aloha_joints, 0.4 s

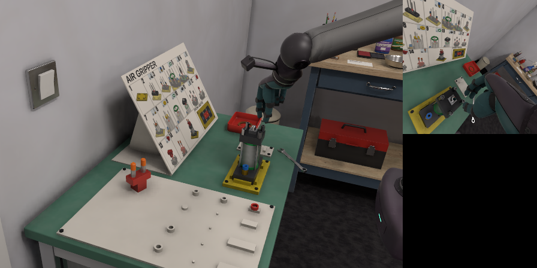R joints -18 6 -13 111 -41 56 91, 470 -60 177, 0 0 -100, 44 -90 0, 14, tips 15 32 124, 24 61 125, 6 62 125, -10 40 66, -21 39 60. Torso joints 633. Base. Camera 344 881 588, 27 -85 -46, -94 -33 6
[-0.318, 0.101, -0.232, 1.939, -0.718, 0.978, 1.583, 0.15, 0.015, 0.032, 0.124, 0.024, 0.061, 0.125, 0.006, 0.062, 0.125, -0.010, 0.040, 0.066, -0.021, 0.039, 0.060, 0.633, 0.000, 0.000, 0.000]

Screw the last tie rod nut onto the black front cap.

[-0.318, 0.114, -0.234, 1.948, -0.724, 0.962, 1.596, 0.16, 0.015, 0.033, 0.124, 0.024, 0.061, 0.126, 0.006, 0.062, 0.125, -0.010, 0.040, 0.066, -0.021, 0.039, 0.060, 0.633, 0.000, 0.000, 0.000]
